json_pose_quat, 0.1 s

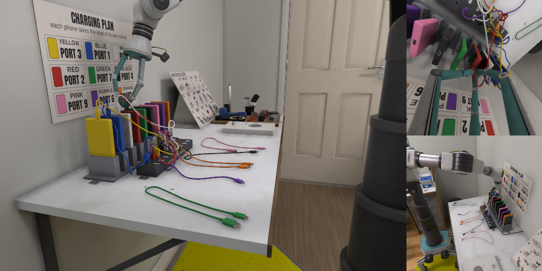R 682 -128 183, 18 29 -94, -8 96 28, 0, tips 0 -7 193, 3 4 199, -3 4 200. Base. Camera 214 562 286, 30 -92 -25, -95 -30 -2
{"arm": {"position": [0.682, -0.128, 0.183], "rotation": [0.094, -0.028, 0.985, 0.143], "gripper": 0.000, "thumb": [0.000, -0.007, 0.193], "index": [0.003, 0.004, 0.199], "middle": [-0.003, 0.004, 0.200]}, "base": [0.000, 0.000, 0.000]}

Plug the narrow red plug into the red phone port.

{"arm": {"position": [0.680, -0.131, 0.171], "rotation": [0.091, -0.028, 0.985, 0.142], "gripper": 0.068, "thumb": [0.000, 0.021, 0.182], "index": [-0.043, -0.025, 0.165], "middle": [0.044, -0.025, 0.165]}}
